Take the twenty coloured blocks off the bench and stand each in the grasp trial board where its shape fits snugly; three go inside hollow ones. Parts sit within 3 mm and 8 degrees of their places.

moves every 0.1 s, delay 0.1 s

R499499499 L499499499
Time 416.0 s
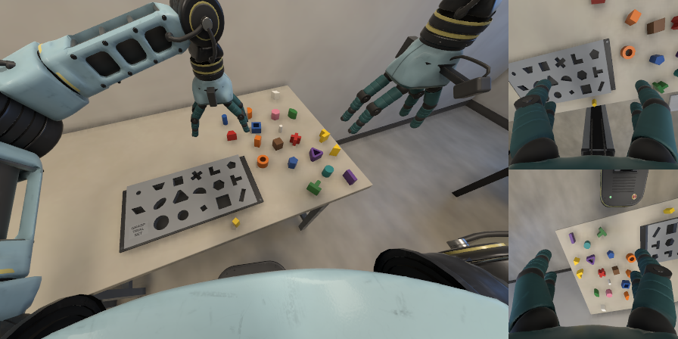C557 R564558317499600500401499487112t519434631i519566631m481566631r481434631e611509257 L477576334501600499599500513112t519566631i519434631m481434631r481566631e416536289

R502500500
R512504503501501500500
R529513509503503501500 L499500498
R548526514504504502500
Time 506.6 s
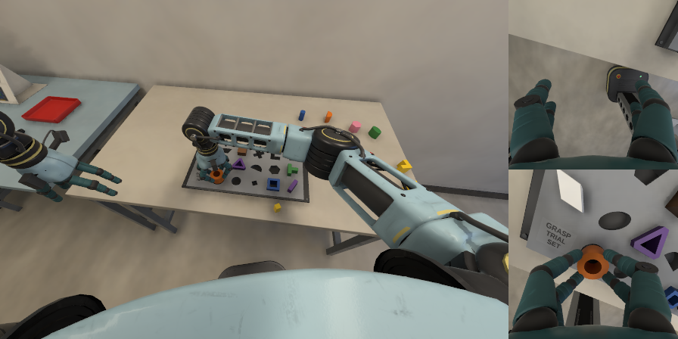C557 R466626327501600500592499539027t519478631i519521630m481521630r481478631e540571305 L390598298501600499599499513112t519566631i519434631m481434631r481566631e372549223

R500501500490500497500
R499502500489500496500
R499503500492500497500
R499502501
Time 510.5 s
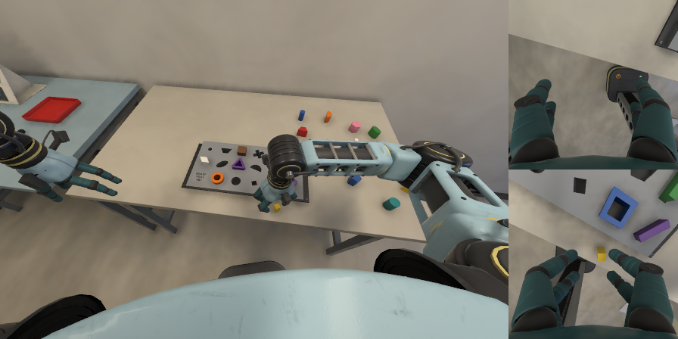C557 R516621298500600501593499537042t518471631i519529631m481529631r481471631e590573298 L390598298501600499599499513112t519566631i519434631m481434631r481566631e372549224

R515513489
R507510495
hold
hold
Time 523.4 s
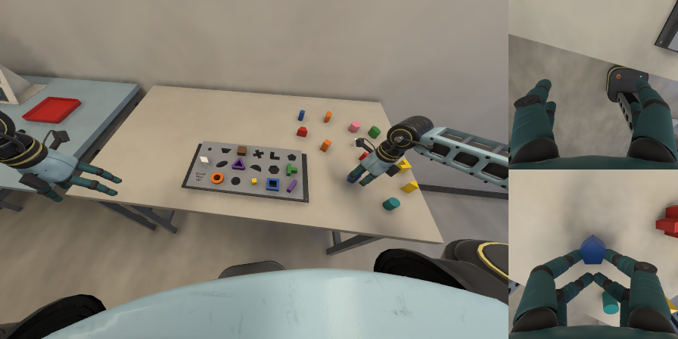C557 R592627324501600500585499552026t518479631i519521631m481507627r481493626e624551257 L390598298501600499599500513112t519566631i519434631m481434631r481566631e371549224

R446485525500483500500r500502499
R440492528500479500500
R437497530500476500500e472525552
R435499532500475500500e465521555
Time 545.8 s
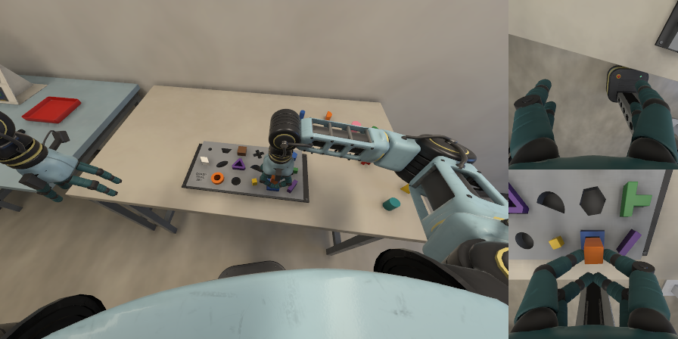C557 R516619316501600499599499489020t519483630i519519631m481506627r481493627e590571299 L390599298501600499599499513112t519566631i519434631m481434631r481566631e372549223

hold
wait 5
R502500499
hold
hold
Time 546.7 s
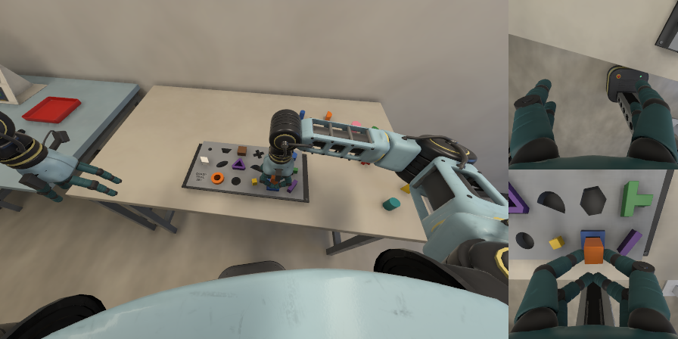C557 R516619316501600500599499489020t519483630i519519631m481506627r481493627e590571299 L390599298501600499599499513112t519566631i519434631m481434631r481566631e372549223

hold
R500502499499500498500
R499504499499500496500
R499507499
R499508499
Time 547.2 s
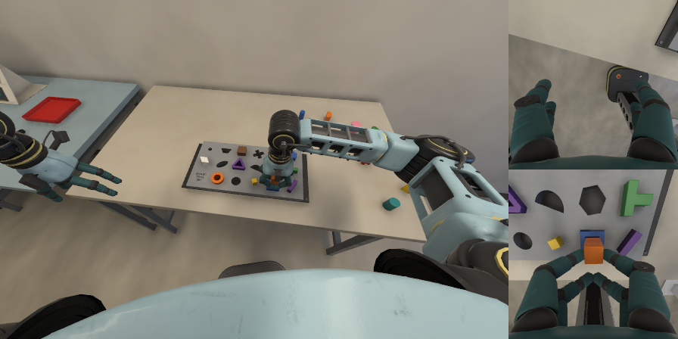C557 R516620316503600499599497489020t519483630i519519631m481506627r481493627e589571299 L390599298501600499599499513112t519566631i519434631m481434631r481566631e372549224

R500506499500500499500
hold
hold
hold
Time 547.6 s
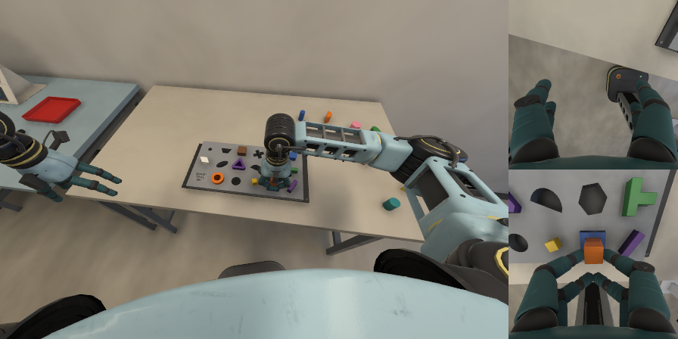C557 R516622316505600498599495489020t519483630i519519631m481506627r481493627e588572300 L390599298501600499599499513112t519566631i519434631m481434631r481566631e372549223

hold
R501505499
R501510499
R501514499
R501515499
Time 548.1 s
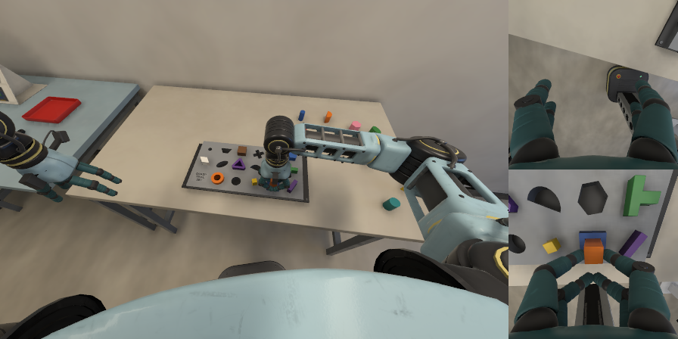C557 R516624316505600498599495489020t519483630i519519631m481506627r481493627e588572300 L390599298501600499599499513112t519566631i519434631m481434631r481566631e372549223

R501513498
R501510499
R501505499t500510497i500481492
hold
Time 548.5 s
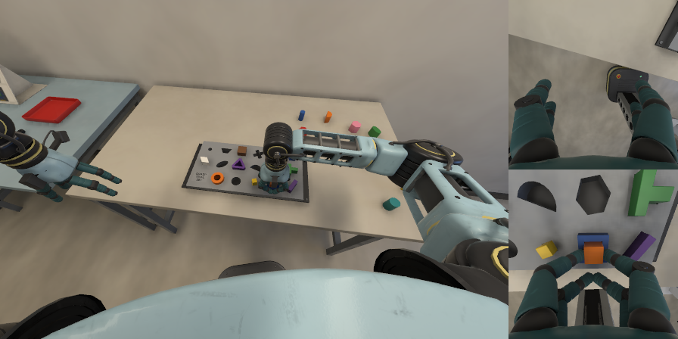C557 R516628315505600498599495489020t519483630i519519631m481506627r481493627e588574299 L390599298501600499599499513112t519566631i519434631m481434631r481566631e372549223

hold
hold
Rt500505499i500490497m500498499r500502499
Rt500501500i500501500m500501500r500501500
R501500499t500498500i500502500m500502500r500498500
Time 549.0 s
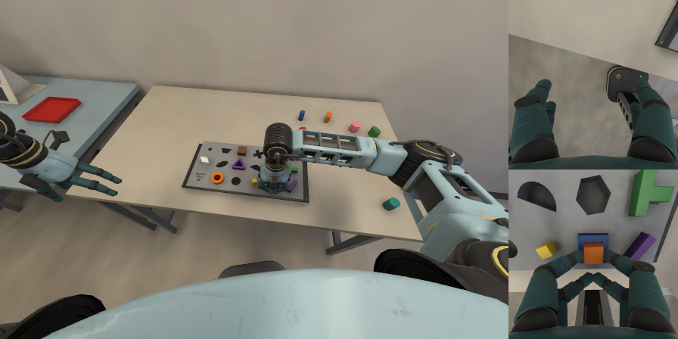C557 R516628316505600499599495489020t519482631i519519631m481506627r481493627e588574299 L390599298501600499599499513112t519566631i519434631m481434631r481566631e372549224

R501497499t500496500i500504500m500504500r500495500
R502488499t500489500i500510500m500514502r500485502
R506477499t500486500i500513499m500519503r500480503
R520468497500500501500t500490500i500509500m500518503r500482503
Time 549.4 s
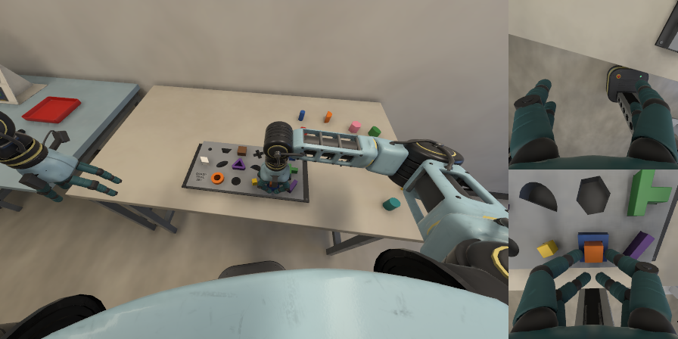C557 R516627315505600499599495489034t519476631i519525631m481514628r481486628e588574299 L390599298501600499599499513112t519566631i519434631m481434631r481566631e372549223

R537466493500500502500t500496500i500504500m500513502r500487502
R557474489500500503500
R573485486501500503500m500505501r500496501
R583495485
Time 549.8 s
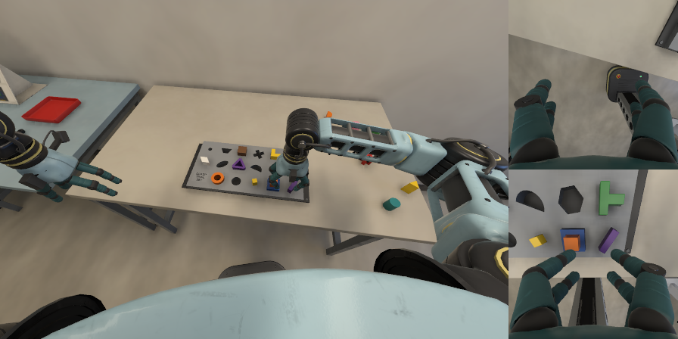C557 R531616313502600500599498489047t519469631i519532631m481530630r481470631e604567290 L390599298501600499599499513112t519566631i519434631m481434631r481566631e372549223

R587499485500499501500
R585500485
R582499484
R582498484
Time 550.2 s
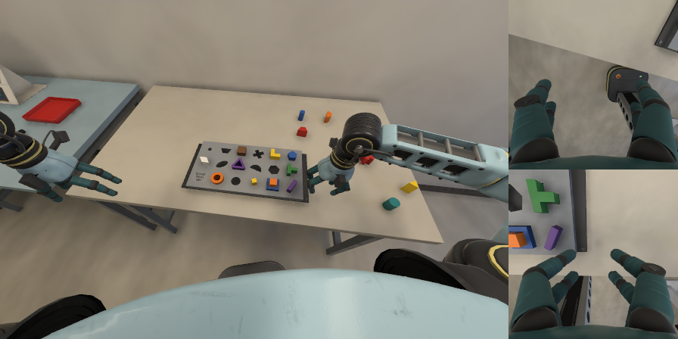C557 R556616309500600500599500490047t519469631i519532631m481531631r481469631e619558272 L390598298501600499599499513112t519566631i519434631m481434631r481566631e371549224

R584497485
R585497485e505464431
R585497485e498470438
R583500485500500499500e495478446
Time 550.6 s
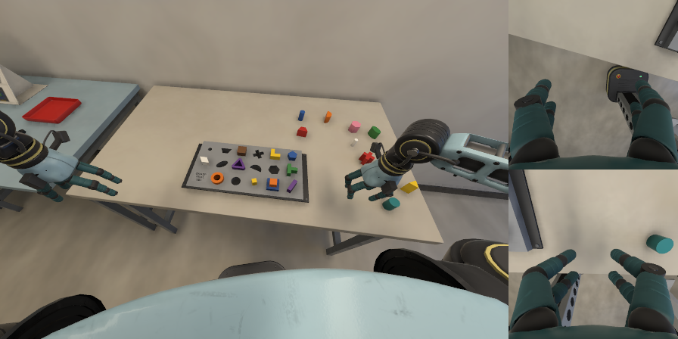C557 R587616304500600500599500490047t519469631i519532631m481531631r481469631e626542241 L390599299501600499599499513112t519566631i519434631m481434631r481566631e372549224

R579504485
R569513486
R557521487
R539525491
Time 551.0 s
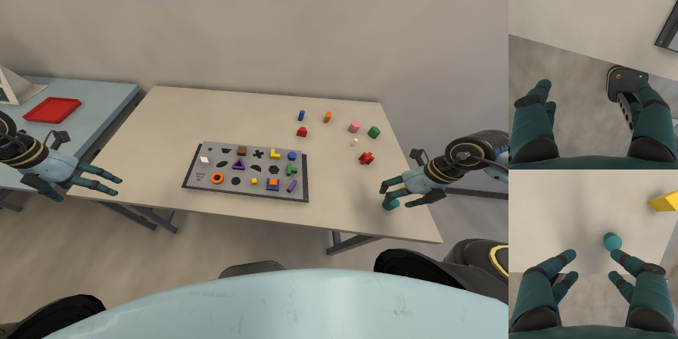C557 R608618301500600500599500490047t519469631i519532631m481531631r481469631e624538231 L390599299501600499599499513112t519566631i519434631m481434631r481566631e371549224

R522524494
R509519497
R503512499
R500506499
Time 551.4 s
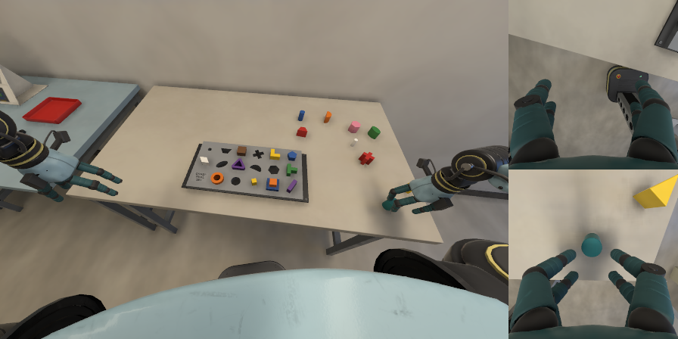C557 R616626299500600499600499490047t519469631i519532631m481531631r481469631e624537230 L390599299501600499599500513112t519566631i519434631m481434631r481566631e371549224

hold
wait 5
R499499499
hold
hold
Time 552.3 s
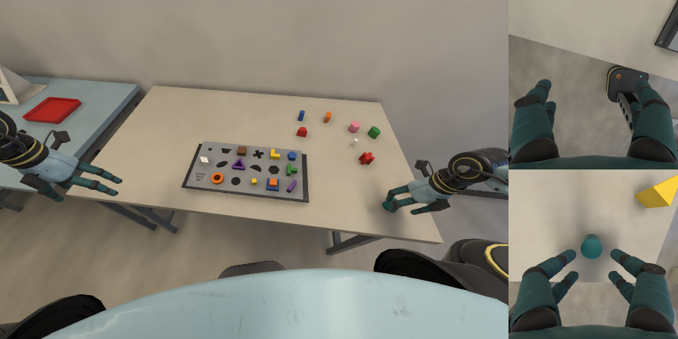C557 R616627299501600499599499490047t519469631i519532631m481531631r481469631e624537231 L390599299501600499599500513112t519566631i519434631m481434631r481566631e371549224

hold
R499502499
R498505500
R497509500
R497512500
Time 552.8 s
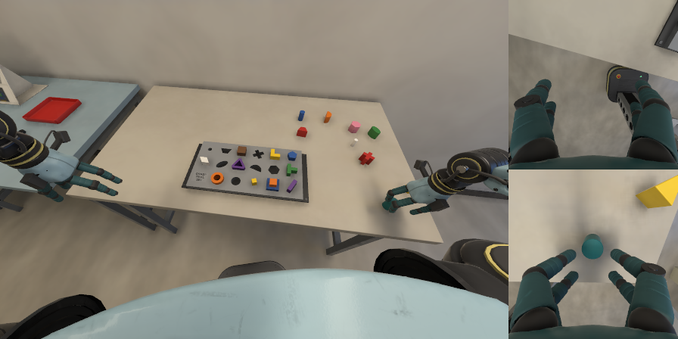C557 R616627299501600499600499490047t519469631i519532631m481531631r481469631e624537231 L390599299501600499599500513112t519566631i519434631m481434631r481566631e371549224

R498513500
R500511500
hold
hold
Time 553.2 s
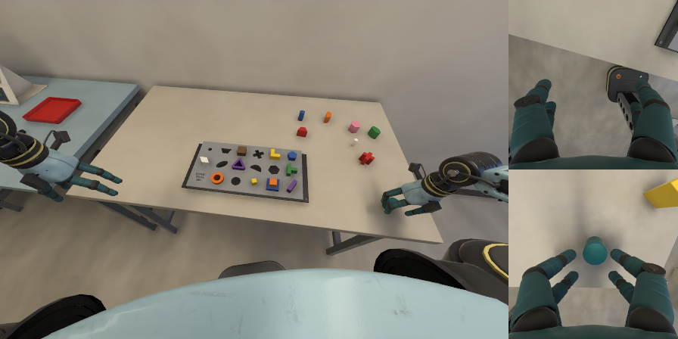C557 R615631299501600499599499490047t519469631i519532631m481531631r481469631e624538233 L390599299501600499599500513112t519566631i519434631m481434631r481566631e371549224

hold
hold
Rt500512500i500488500m500488500r500512500
hold
Rt500505500i500494500m500495500r500505500
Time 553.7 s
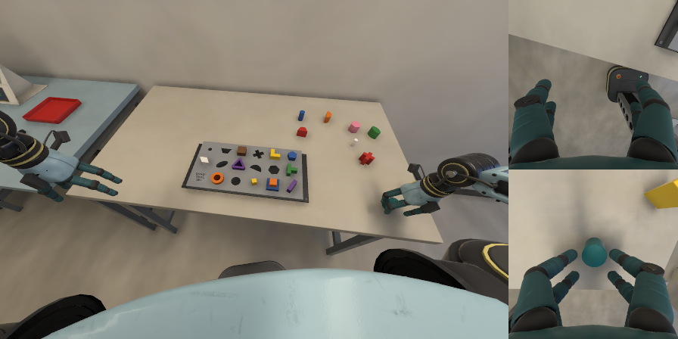C557 R615632299501600499599499490037t519474631i519527631m481527631r481473631e624538234 L390599299501600499599500513112t519566631i519434631m481434631r481566631e371549224

Rt500503499i500494498m500494498r500506498
Rt500506498i500488496m500490497r500510497
Rt500511496i500483494m500485495r500516494
R499500498r500513496
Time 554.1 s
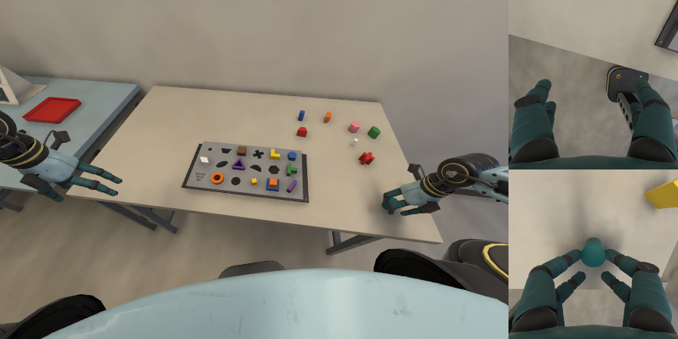C557 R615632299501600499599499490030t519477631i519523631m481517629r481483630e624538234 L390599299501600499599500513112t519566631i519434631m481434631r481566631e371549224

Rt500512497i500483495m500491497r500509497
R500494498
R501483498m500498500
R495470499r500501500
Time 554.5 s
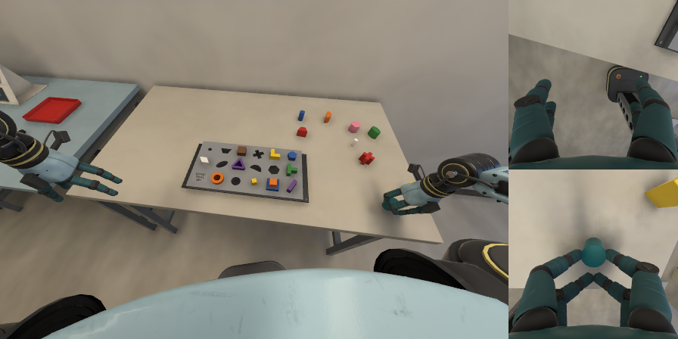C557 R615631299501600499600499490028t519479630i519523631m481507626r481493626e624538234 L390599299501600499599500513112t519566631i519434631m481434631r481566631e371549224

R484460500e497497485
R466459503
R448466508
R433477511
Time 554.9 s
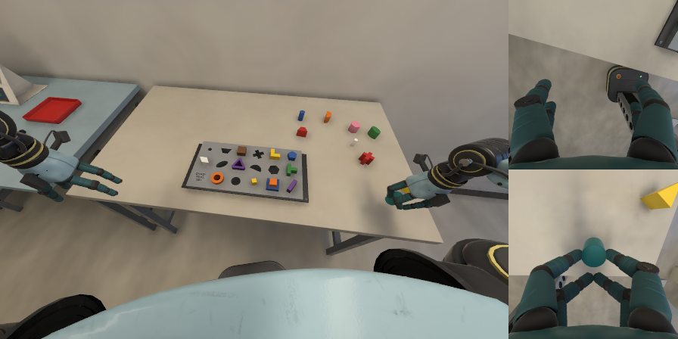C557 R609619300501600500599499490028t519479631i519523631m481508627r481493627e623537230 L390599299501600499599500513112t519566631i519434631m481434631r481566631e371549224

R424486512
R421492511
R422496510
R422499510
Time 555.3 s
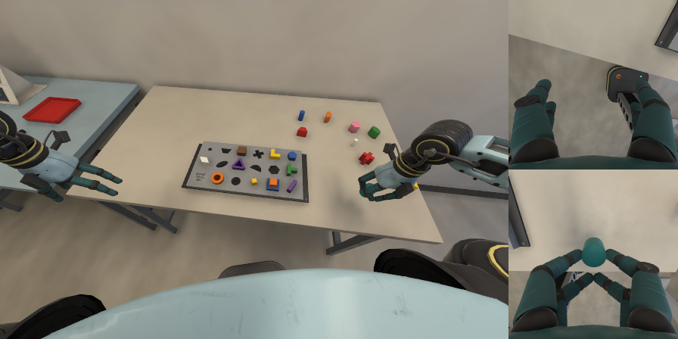C557 R584614304502600499599498490028t519479631i519523631m481508627r481493627e625541240 L390599299500600499599500513112t519566631i519434631m481434631r481566631e371549224

R421502511500501501500
R419503512
R419503512
R418502512e455538578
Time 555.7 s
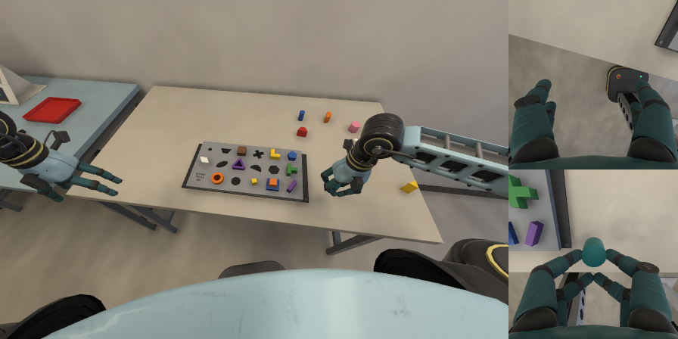C557 R558615308502600499599498489028t519479631i519523631m481508627r481493627e623554263 L390599299500600499599500513112t519566631i519434631m481434631r481566631e371549224

R418501511
R419500510
R421500511
R422499511501501501500
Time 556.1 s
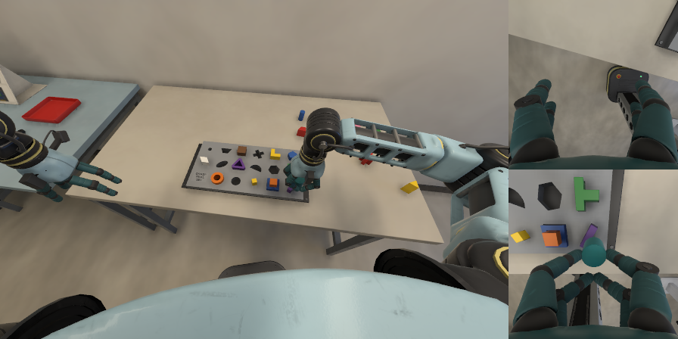C557 R531615312502600499599498489028t519479631i519523631m481508627r481493627e606565288 L390598298500600499599500513112t519566631i519434631m481434631r481566631e372549224

R422497511
R422497511
R423499513
R428506513
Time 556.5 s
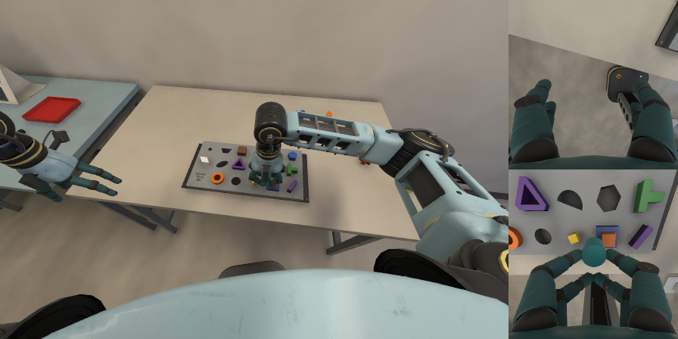C557 R505615316502600499599498488028t519479631i519523631m481508627r481493627e582570303 L390599298500600499599500513112t519566631i519434631m481434631r481566631e372549223

R436515511
R451521507
R470524504
R486521502
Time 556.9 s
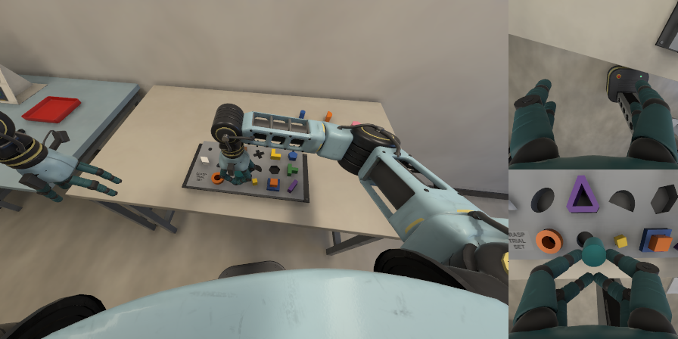C557 R485620319502600499599498488028t519479631i519523631m481508627r481493627e561571307 L390599298501600499599499513112t519566631i519434631m481434631r481566631e372549223

R496515502
R500508501
hold
hold
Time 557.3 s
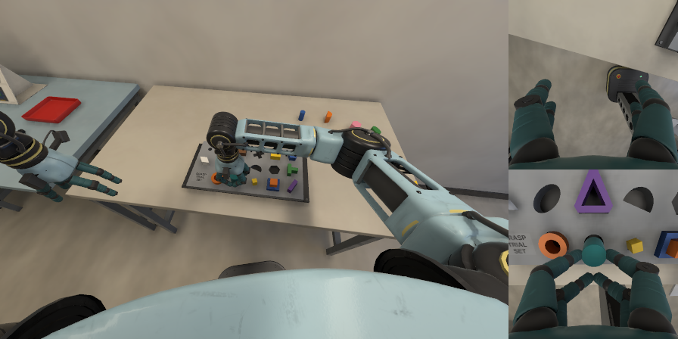C557 R482624320501600499599499488028t519479631i519523631m481508627r481493627e557573307 L390598298501600499599499513112t519566631i519434631m481434631r481566631e372549223

hold
hold
hold
hold
R501500499
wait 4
R502499499
hold
hold
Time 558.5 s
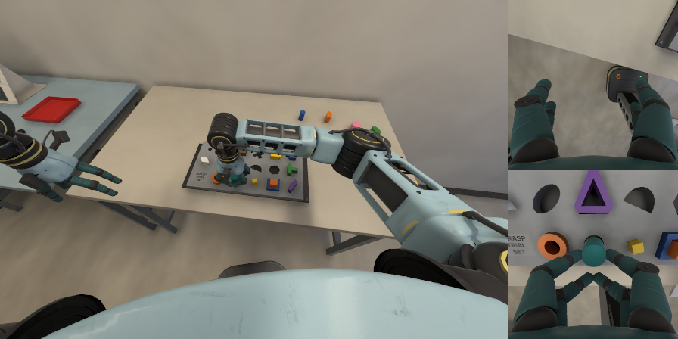C557 R482625320501600499599499488028t519479631i519523631m481508627r481493627e557573307 L390599298501600499599499513112t519566631i519434631m481434631r481566631e372549223

hold
R501500500498500500500
R501501502497500500500
R500504502497500500500
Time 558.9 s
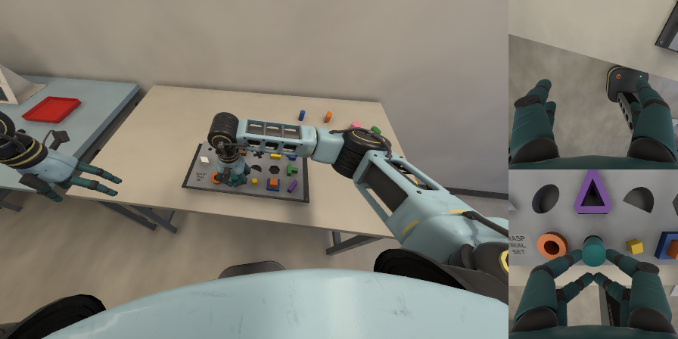C557 R482625320501600498599499488028t519479631i519523631m481508627r481493627e557573307 L390599298501600499599499513112t519566631i519434631m481434631r481566631e372549223

R500506501
hold
R501503499
hold
